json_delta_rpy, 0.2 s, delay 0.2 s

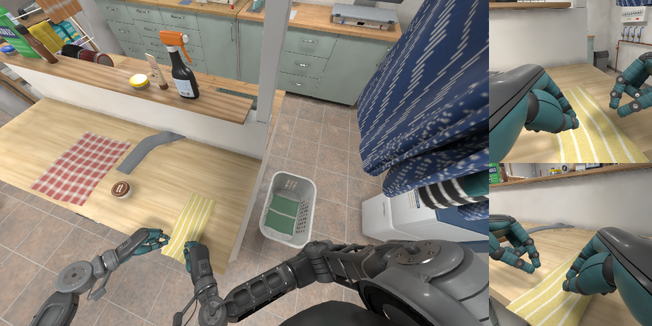R 336 136 65, 56 40 -72, 78 -54 31, 0, tips 15 48 124, 16 64 125, 6 43 74, -10 40 66. L 403 191 67, -28 -55 -78, -61 74 -30, 0, tips 15 -47 124, 16 -60 126, 6 -44 74, -11 -40 66. Base. Camera 217 -34 722, 42 -26 -87, -52 -86 0

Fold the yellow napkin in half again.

{"right": {"position": {"x": -6.4, "y": 7.6, "z": -4.6}, "rotation": {"roll": -1.8, "pitch": -0.6, "yaw": 0.0}, "grip": 0.18, "thumb": {"thumb_x": -0.3, "thumb_y": -15.3, "thumb_z": 0.1}, "index": {"index_x": -0.4, "index_y": 8.8, "index_z": 0.1}}, "left": {"position": {"x": -6.7, "y": 7.0, "z": -4.5}, "rotation": {"roll": -1.1, "pitch": -1.0, "yaw": 0.0}, "grip": 0.19, "thumb": {"thumb_x": 0.0, "thumb_y": 16.5, "thumb_z": -0.3}, "index": {"index_x": -1.0, "index_y": -14.0, "index_z": -0.5}}}
